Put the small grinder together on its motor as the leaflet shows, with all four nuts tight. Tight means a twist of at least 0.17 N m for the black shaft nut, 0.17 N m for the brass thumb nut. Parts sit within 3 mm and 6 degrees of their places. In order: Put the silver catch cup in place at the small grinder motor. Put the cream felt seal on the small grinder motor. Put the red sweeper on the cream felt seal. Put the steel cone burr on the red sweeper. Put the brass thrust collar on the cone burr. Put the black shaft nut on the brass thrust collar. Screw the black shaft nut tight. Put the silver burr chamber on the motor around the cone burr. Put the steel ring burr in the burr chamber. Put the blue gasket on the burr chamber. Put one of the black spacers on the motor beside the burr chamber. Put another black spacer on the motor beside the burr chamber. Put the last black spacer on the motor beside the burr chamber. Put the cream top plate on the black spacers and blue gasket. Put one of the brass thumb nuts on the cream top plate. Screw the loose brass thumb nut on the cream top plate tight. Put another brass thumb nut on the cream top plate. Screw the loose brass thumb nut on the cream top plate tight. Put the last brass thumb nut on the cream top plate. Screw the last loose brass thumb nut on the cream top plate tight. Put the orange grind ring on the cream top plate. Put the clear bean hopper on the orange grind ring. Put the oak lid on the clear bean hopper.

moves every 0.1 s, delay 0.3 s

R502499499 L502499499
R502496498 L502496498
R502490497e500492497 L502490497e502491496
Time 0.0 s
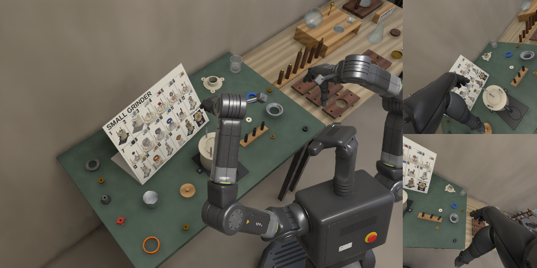C555 R596727454500600500467500594096t515488623i521606624m504606625r487607622l472604602e667726442 L514729424500600500533500406096t515512623i521394624m504394625r487393622l472396602e515734345

R503483495501500501500e501485496 L503482495501500501500e503482493
R503476494e502478495 L504475495e503474490
R503472495e501476495 L503472495e504470492
R502468498501500500500e498473492 L502468498501500500500e506466494
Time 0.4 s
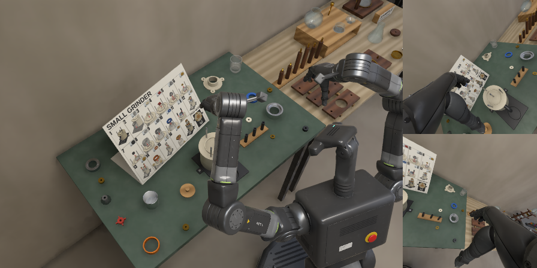C555 R596725453500600500467500594096t515488623i521606624m504606625r487607622l472604602e667725441 L514727424500600500533500406096t515512623i521394624m504394625r487393622l472396602e515733344

R501472500e499474493 L501471500e505468494
R501476501e501476494 L501475500e504470494
R501477501e502476495 L501477500e503471494
R502477500e502476495 L501476500e503471495
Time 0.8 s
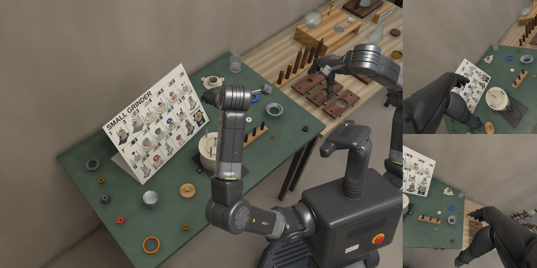C555 R597714451499600501467498594096t515488623i521606624m504606625r487607622l472604602e667715438 L515715422499600502533502406096t515512623i521394624m504394625r487393622l472396602e517721341

R502476499e502476494 L501476500e503471496
R501478500e502477495 L501478500e503473496
R501478501e501478495 L502478500e503473496
R501478501e501478495 L502478501e503473497
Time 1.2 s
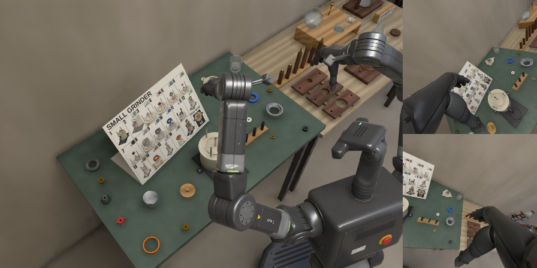C555 R597705451500600501467499594096t515488623i521606624m504606625r487607622l472604602e668706435 L514706422500600502533502406096t515512623i521394624m504394625r487393622l472396602e519709339

R501478500e501477495 L501477501500500500500e503473497
R501478500e501477495 L501477501e502473498
R501477501499500500500e500477494 L501476501e503473498
R501477502e499477494 L501477501500500500500e503474499
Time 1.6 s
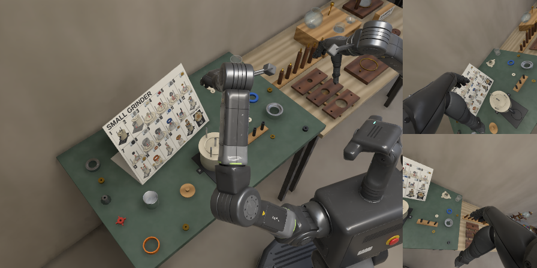C555 R597696452500600501467499594096t515488623i521606624m504606625r487607622l472604602e668697433 L515698423500600501533501406096t515512623i521394624m504394625r487393622l472396602e520698337

R501479502e499479496 L500479501e502475499
R501482502e501480498 L500482502499500500500e500477499
R501486502e503482500 L500486502e499478497
R501493503e502489501 L501492502e498487498
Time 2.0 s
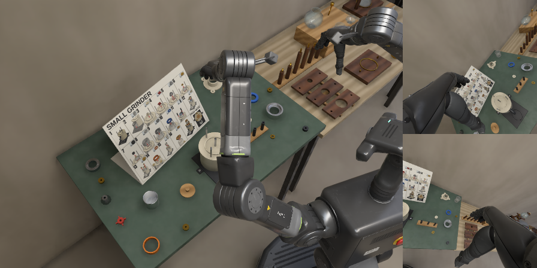C555 R597688452500600500467500594096t515488623i521606624m504606625r487607622l472604602e668688431 L514689423500600501533501406096t515512623i521394624m504394625r487393622l472396602e522688337

L501497502
R501500501499500500500
R501498500
hold
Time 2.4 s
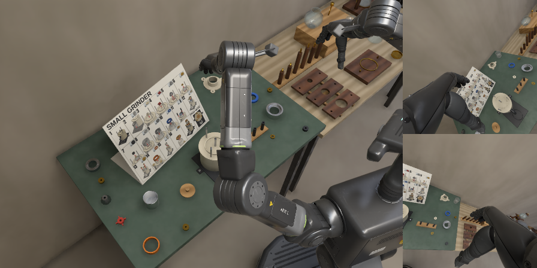C555 R596684453500600500467500594096t515488623i521606624m504606625r487607622l472604602e669681431 L514685424500600500533500406096t515512623i521394624m504394625r487393622l472396602e522680336

hold
hold
B505505507
B514514518
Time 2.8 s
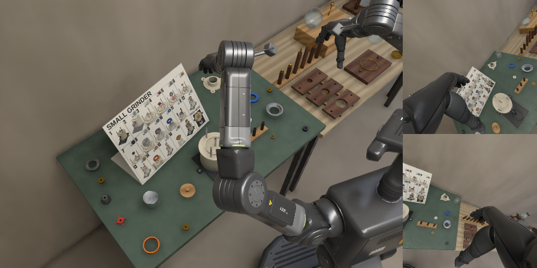C555 R596684454500600499467501594096t515488623i521606624m504606625r487607622l472604602e669681431 L514685424500600500533500406096t515512623i521394624m504394625r487393622l472396602e521680336

B524524531
B531532541
B538539550
B543544556
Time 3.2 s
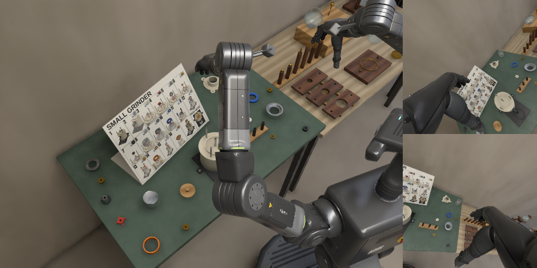C555 R593683453499600500464500593096t515488623i521606624m504606625r487607622l472604602e664681433 L511684422499600501535501406096t515512623i521394624m504394625r487393622l472396602e519680335

B544545558
B542545557
B539541552
B535536547
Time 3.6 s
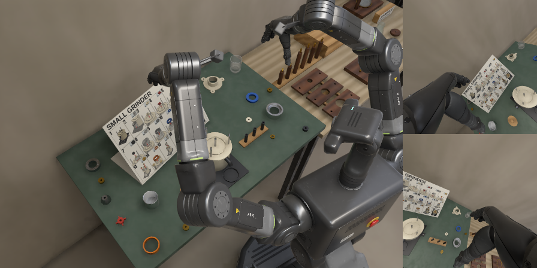C555 R551684457500600499450500586096t515488623i521606624m504606625r487607622l472604602e631681446 L475685413500600500550500413096t515512623i521394624m504394625r487393622l472396602e501680329

B528528537
B519520525
B509510512
L507497500
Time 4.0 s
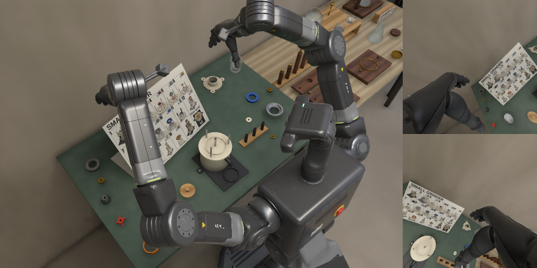C555 R513684452500600500437501578096t515488623i521606624m504606625r487607622l472604602e594681455 L445686397500600500562500422096t515512623i521394624m504394625r487393622l472396602e484680318

hold
hold
hold
hold
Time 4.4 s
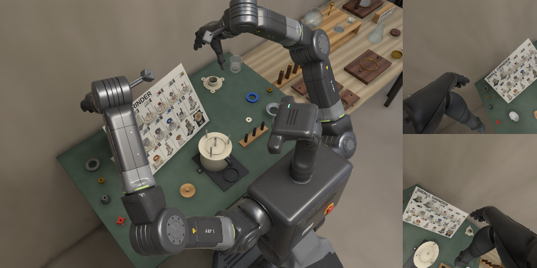C555 R506683450500600500435500576096t515488623i521606624m504606625r487607622l472604602e583681456 L440685393500600500565500424096t515512623i521394624m504394625r487393622l472396602e479680314

hold
hold
hold
hold
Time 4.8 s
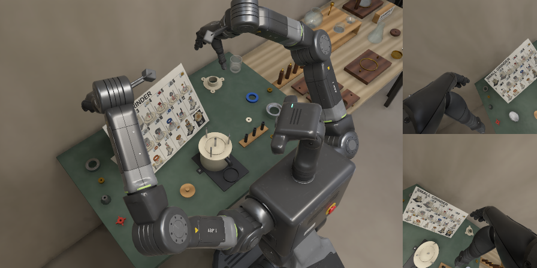C555 R506684450500600500435500576096t515488623i521606624m504606625r487607622l472604602e582681456 L440685393500600500565500424096t515512623i521394624m504394625r487393622l472396602e479680314

hold
hold
L500499499
L500499496
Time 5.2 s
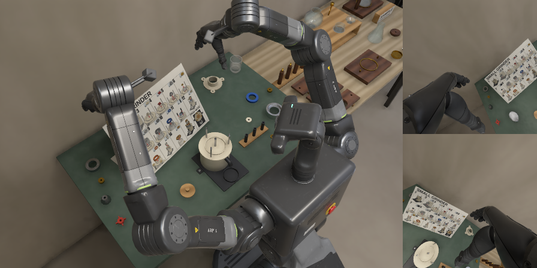C555 R506684451500600500435500576096t515488623i521606624m504606625r487607622l472604602e582681456 L440685394500600500565500424096t515512623i521394624m504394625r487393622l472396602e479680314

L499499490501499500500
L498499483501498500500
L495499476501497499500e503505483
L494501470502497499500e504507478
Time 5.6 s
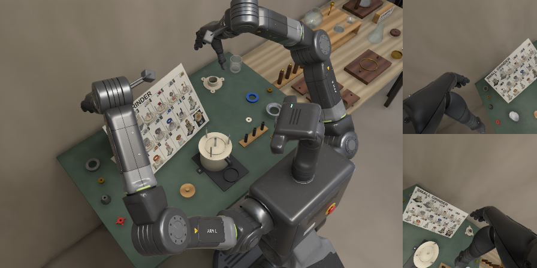C555 R506684451500600500435500576096t515488623i521606624m504606625r487607622l472604602e582681456 L440685393500600500565500424096t515512623i521394624m504394625r487393622l472396602e479680314

L493503465503497499500e504511473
L493507461503498498500e503516470
L493510458503498497500e502519469
L494514457503498496500e501523467
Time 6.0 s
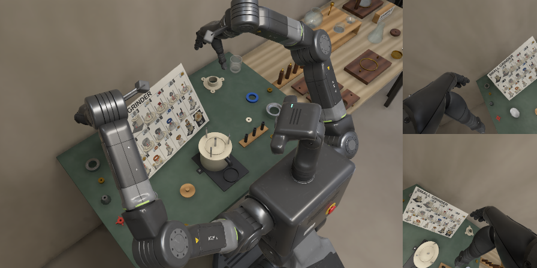C555 R506684451500600500435500576096t515488623i521606624m504606625r487607622l472604602e582681456 L437686385501600502568501426096t515512623i521394624m504394625r487393622l472396602e479682307

L494519457504499495500e500527466
L496524460505500494500e499532467
L497528464505502494500e497536470
L500532470505505494500e495540473
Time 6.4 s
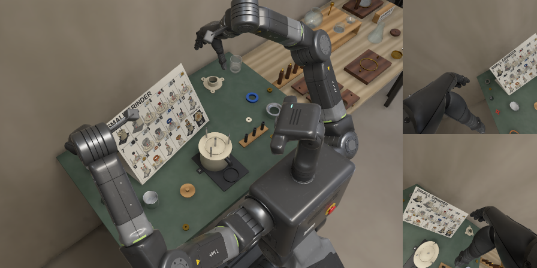C555 R506684450500600500435500576096t515488623i521606624m504606625r487607622l472604602e582681456 L434690369505600507570502428096t515512623i521394624m504394625r487393622l472396602e480690295

L502535478505507493500e493542478
L505538487505509493500e490544483
L507538496504512494500e487544489
L511537504504514495500e484544495
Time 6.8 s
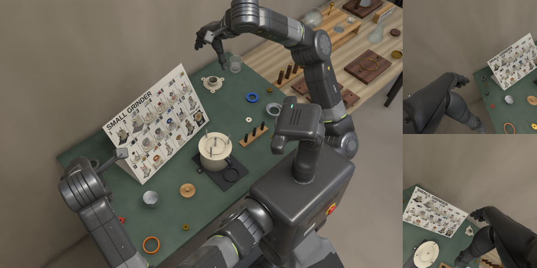C555 R506684450500600500435500576096t515488623i521606624m504606625r487607622l472604602e582681456 L433703353514598515567502426096t515512623i521394624m504394625r487393622l472396602e479704283

L514535513504516495500
L518531521504519496500
L521526527503521498500e477537514
L525522531502522500500e475532520
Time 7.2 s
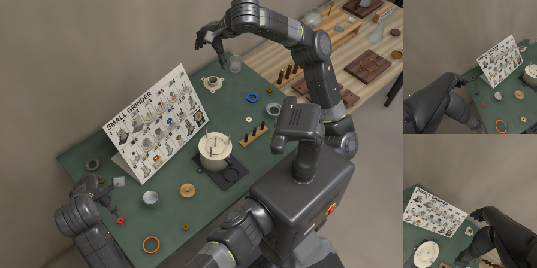C555 R506683450500600500435500576096t515488623i521606624m504606625r487607622l472604602e582681456 L436716351523596518557502418096t515512623i521394624m504394625r487393622l472396602e475721277

L527517533501522502500e475526525
L530513534501522504500e475521528
Re499500499 L532507533500522505500e478513529
L533504532500521507500e480506529
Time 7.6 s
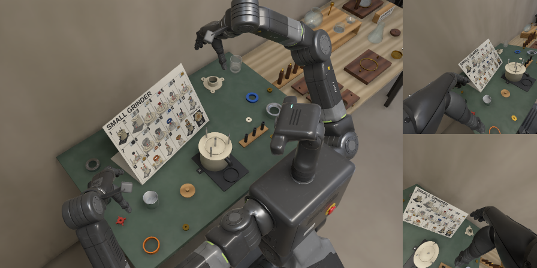C555 R506683450500600500435500576096t515488623i521606624m504606625r487607622l472604602e582681456 L444727360531594515533504406096t515512623i521394624m504394625r487393622l472396602e466735282

L535501532499522509500e480500532
L536500530499521510500e481498535
L532498525498518510500e485493530
L530498521498516510500e487492530
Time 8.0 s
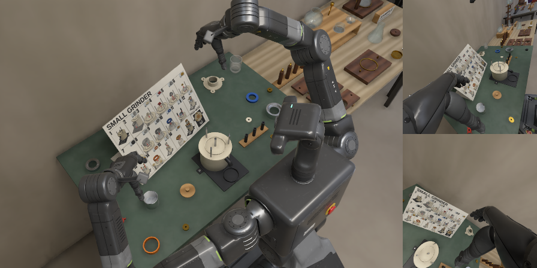C555 R506684450500600500435500576096t515488623i521606624m504606625r487607622l472604602e582681456 L457732374527596506500506400096t515512623i521394624m504394625r487393622l472396602e457742294

L525495519499513510500e490490526
L519494517501509510500e491495526
L514492515502506509500e493495523
L511493512502504507500
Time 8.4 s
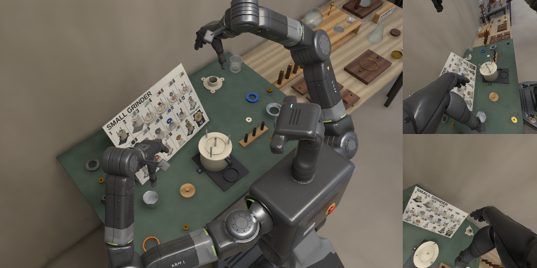C555 R506684451500600499435500576096t515488623i521606624m504606625r487607622l472604602e582681456 L468731383513599498476501403096t515512623i521394624m504394625r487393622l472396602e450739307

L509493509502503505500
L506495506501502503500
L504497503
hold
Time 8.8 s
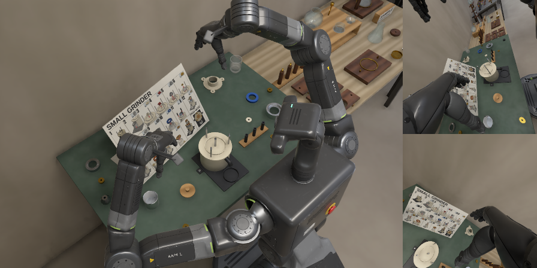C555 R506684451500600500435500576096t515488623i521606624m504606625r487607622l472604602e582681456 L472729388503600499468500405096t515512623i521394624m504394625r487393622l472396602e447737316

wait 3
L502498500
hold
L503498500
hold
hold
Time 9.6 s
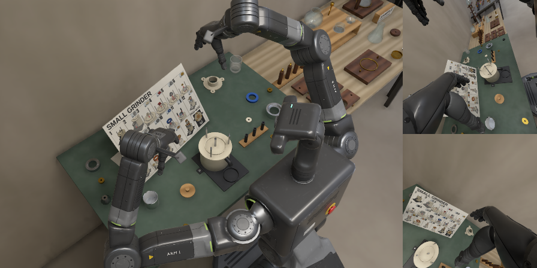C555 R506684451500600500435500576096t515488623i521606624m504606625r487607622l472604602e582681456 L473728390500600500467500406096t515512623i521394624m504394625r487393622l472396602e447736319

hold
L496514500500503501500t500495501i500505501m500506500r500506500l500504502
L490530501500506501500t500489501i500511501m500511500r500511500l500508504
L484545501500509500500t500489501i500512501m500512500r500512500l500508504
L481551501501511500500t500495501i500503500m500499500r500506500
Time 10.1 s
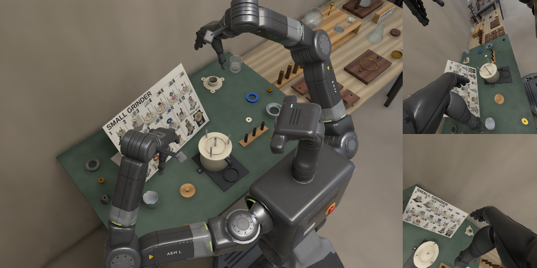C555 R506684451500600500435500576096t515488623i521606624m504606625r487607622l472604602e582681456 L474728390500600500466500406096t515512623i521394624m504394625r487393622l472396602e447736319

L480556501501512500500t500487501i500505501m500503500r500506500l501505502
L481557501500512500500t500498500i500502500m500503500r500502500
L481557501500512500500t500499499i500503500m500505500r500503500
L481556501500511501500t500502499i500502499m500504500
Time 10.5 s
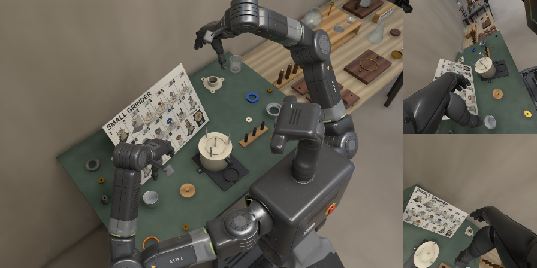C555 R506684451500600500435500576096t515488623i521606624m504606625r487607622l472604602e582681456 L468744390500600500457500410081t515501625i521406626m504404625r488405622l472404606e449743311

L480556501501511501500t500487500i500505500m500504500
L480556501500512501500t500499500i500500499m500502500e503509495
L480555501500512501500i500499500m500501500
L482552502500511501500
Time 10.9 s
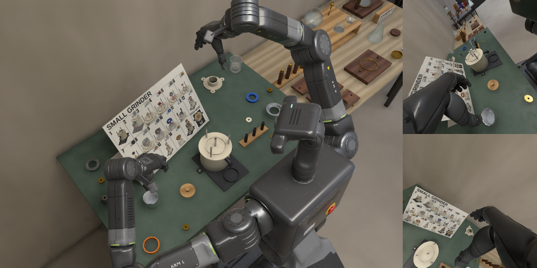C555 R506684451500600500435500576096t515488623i521606624m504606625r487607622l472604602e582681456 L459769391500600500441500419073t515497624i521410625m504408625r488409622l473407608e452749304

L488545502500507500500
L494536501500504500500
L499521500
L501509499
